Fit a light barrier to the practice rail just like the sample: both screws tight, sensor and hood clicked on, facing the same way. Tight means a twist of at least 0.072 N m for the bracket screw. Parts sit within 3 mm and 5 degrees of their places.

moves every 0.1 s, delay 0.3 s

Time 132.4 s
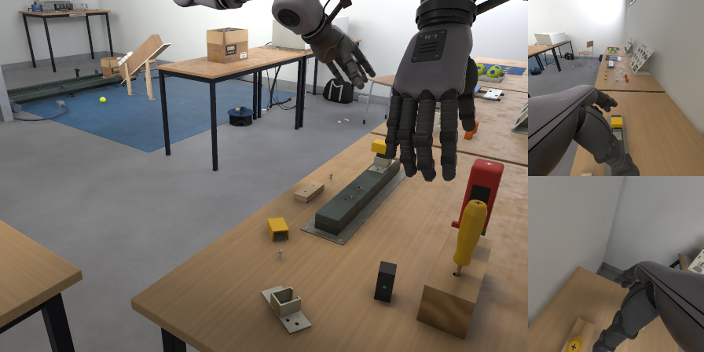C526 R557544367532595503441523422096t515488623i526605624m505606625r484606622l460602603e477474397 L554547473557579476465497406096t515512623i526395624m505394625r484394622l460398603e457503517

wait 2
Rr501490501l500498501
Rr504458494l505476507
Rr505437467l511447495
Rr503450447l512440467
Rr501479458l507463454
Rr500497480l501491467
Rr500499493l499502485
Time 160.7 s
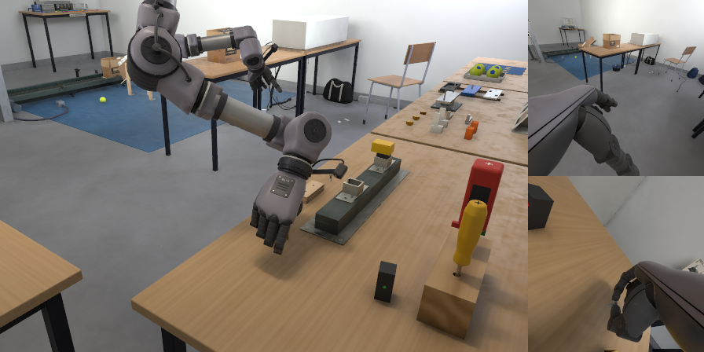C526 R507613410482598501466495406000t515534609i522555610m505544572r489540565l473538558e449536447 L510593648557579523541497409096t515512623i526395624m505394625r484394622l460398603e410549612

hold
R500500499
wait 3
R508484508500492500500
R517470518500483500500
R524472526500476500500
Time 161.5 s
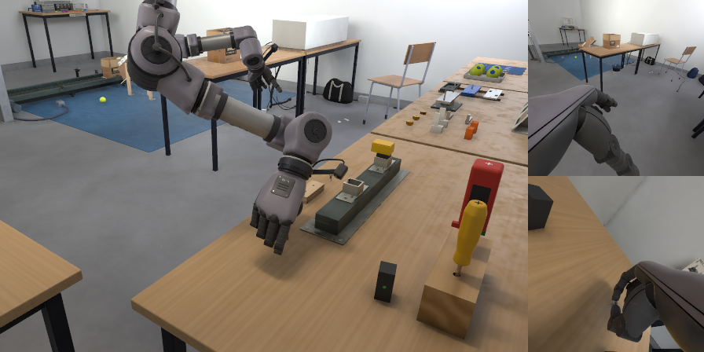C526 R507613410482598501466495406000t515534609i522555610m505544572r489540565l473538558e449535447 L510593648557579523541497409096t515512623i526395624m505394625r484394622l460398603e410549612

R530480532500471500500
R533485537501468500500
R535488538501466500500
R535491537500465499500
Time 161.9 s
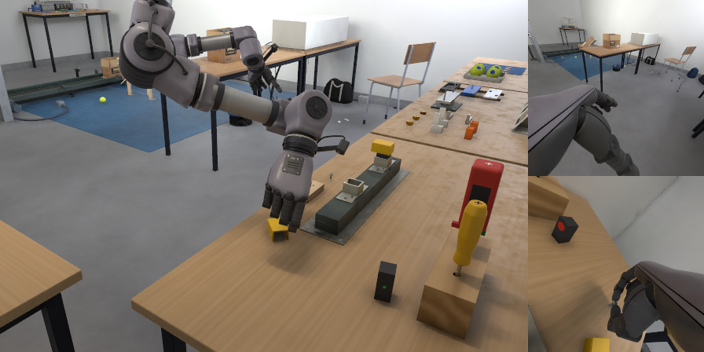C526 R514603417483598496489494401000t515534609i522555610m505544572r489540565l473538558e446534446 L510594648557579523541497409096t515512623i526395624m505394625r484394622l460398603e410549612

R534493536500466499500
R534496537500466499500
R533500536500467499500
R528510531501472500500
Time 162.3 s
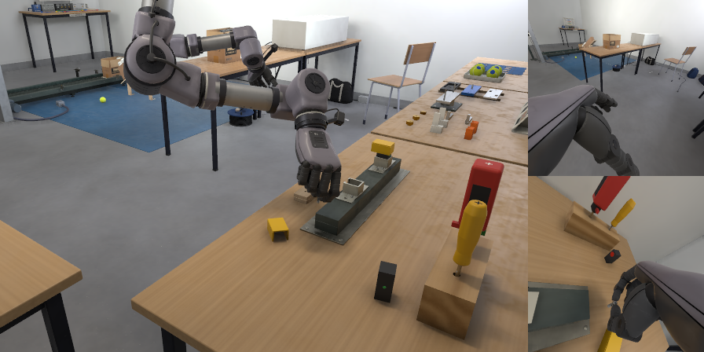C526 R529598432486598489538495407000t515534609i522555610m505544572r489540565l473538558e444540455 L510593649557579523541497409096t515512623i526395624m505394625r484394622l460398603e410549612

R522519523501478500500
R512517513501488499500
R503510504501496499500
R500506500
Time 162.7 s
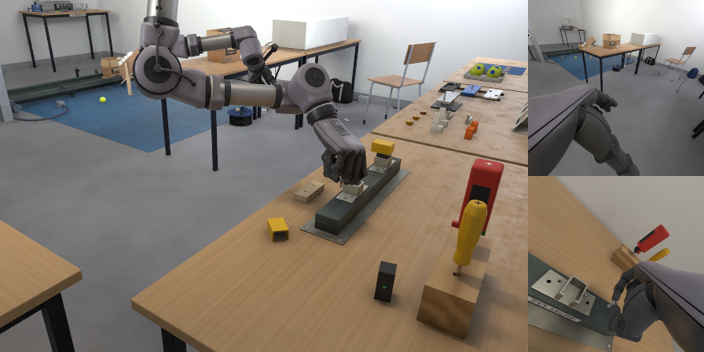C526 R543598447492598484576495435000t515534609i522555610m505544572r489540565l473538558e446545465 L510593649557579523541497409096t515512623i526395624m505394625r484394622l460398603e410549612

hold
R500502500
R500501500
hold
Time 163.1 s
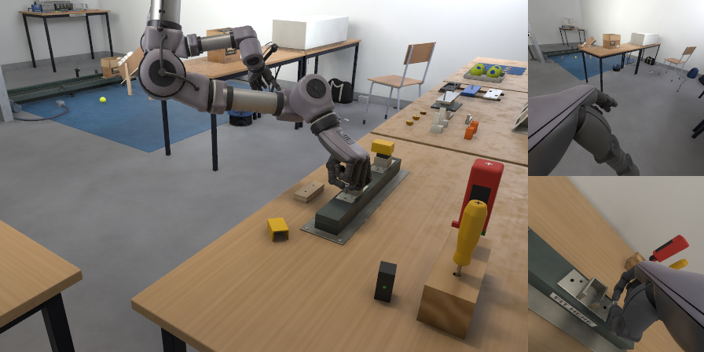C526 R546603450495599484583495444000t515534609i522555610m505544572r489540565l473538558e447547468 L510593648557579523541497409096t515512623i526395624m505394625r484394622l460398603e410549612

hold
R500502500
R500503500499501500500
R500503500
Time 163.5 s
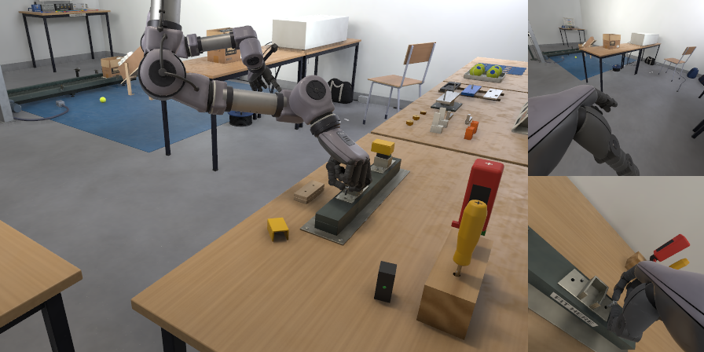C526 R546604450495599484583495444000t515534609i522555610m505544572r489540565l473538558e447547468 L510593649557579523541497409096t515512623i526395624m505394625r484394622l460398603e410549612

R500503500
R500503499
R500503500
hold
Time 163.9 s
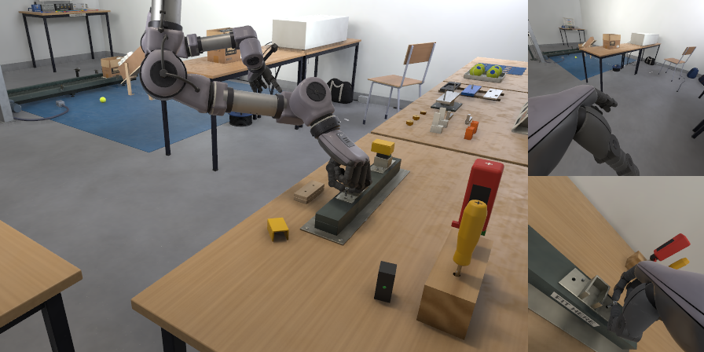C526 R546605450495598483582495443000t515534609i522555610m505544572r489540565l473538558e447547469 L510593649557579523541497409096t515512623i526395624m505394625r484394622l460398603e410549612

hold
hold
R500501500
R500502500
R501502500
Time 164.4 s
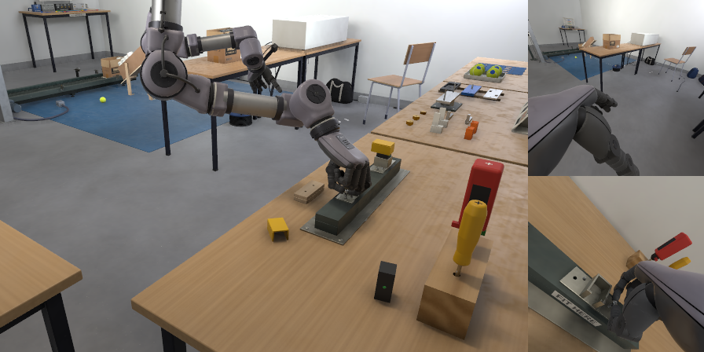C526 R546606450495598483582495443000t515534609i522555610m505544572r489540565l473538558e447548470 L510593649557579523541497409096t515512623i526395624m505394625r484394622l460398603e410549612

R500502500
R500502500
hold
hold
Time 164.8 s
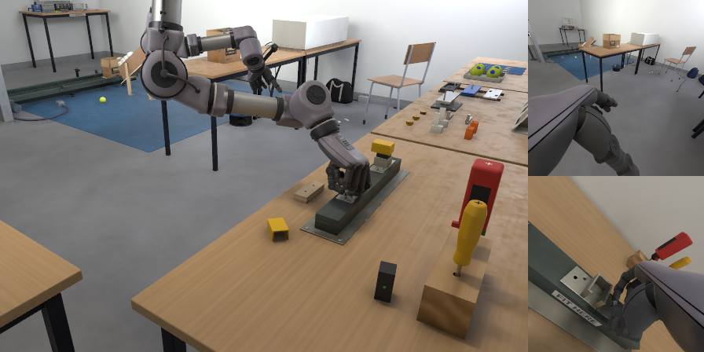C526 R546607450495598483582495443000t515534609i522555610m505544572r489540565l473538558e448548470 L510593649557579523541497409096t515512623i526395624m505394625r484394622l460398603e410549612

hold
hold
R500501500
R500502500i500499500
